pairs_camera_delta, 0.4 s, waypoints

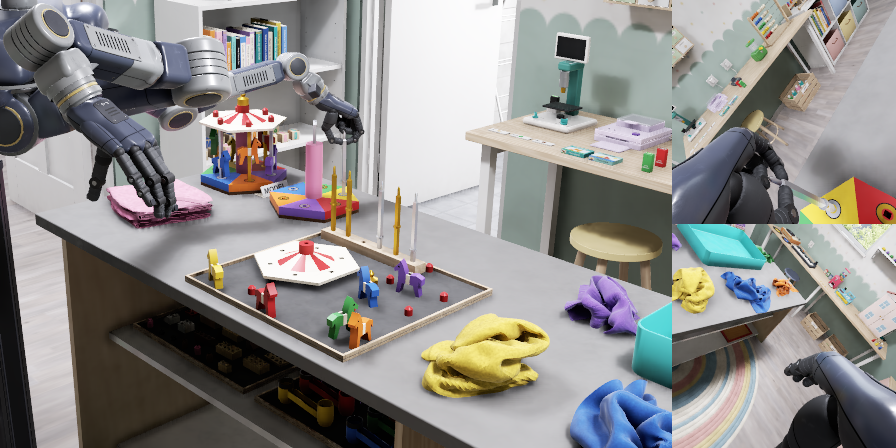R -273 -34 1298, -1 94 35, 93 14 -34, 96, tips 15 -12 123, 21 106 124, 4 106 125, -13 107 122, -28 104 102. L 22 -192 2392, 6 92 38, -97 15 -21, 0, tips 18 -35 106, 19 -54 108, 7 -45 65, -10 -41 58, -21 -41 53. Base. Camera 816, 2 -94 -35

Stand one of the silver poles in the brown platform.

R: position x=+0 y=+0 z=+0 | L: position x=+0 y=+7 z=+3 thumb thumb_x=+0 thumb_y=-1 thumb_z=+0 index index_x=+0 index_y=+1 index_z=-1 middle middle_x=+0 middle_y=+0 middle_z=+0 ring ring_x=+0 ring_y=+0 ring_z=+0 little little_x=+1 little_y=+0 little_z=+0 | base forward=+0 left=+0 turn_left=+0.0
